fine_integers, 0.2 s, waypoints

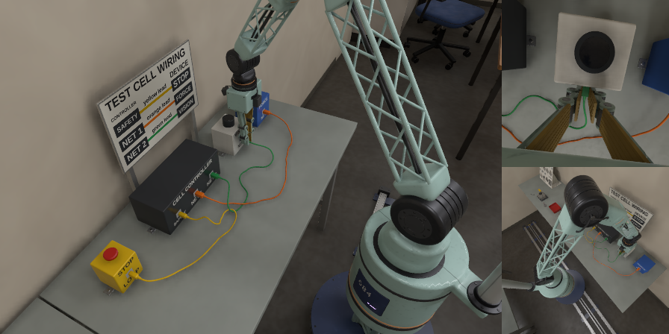R 158 -686 69, 0 0 -100, -86 -51 0, 15. Base. Camera 704 252 977, -37 -61 -70, -85 53 -2
15840,-68575,6889,-27246,15602,84,1454,0,0,0

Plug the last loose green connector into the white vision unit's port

16189,-69111,6889,-27272,15668,-2,0,10,0,2
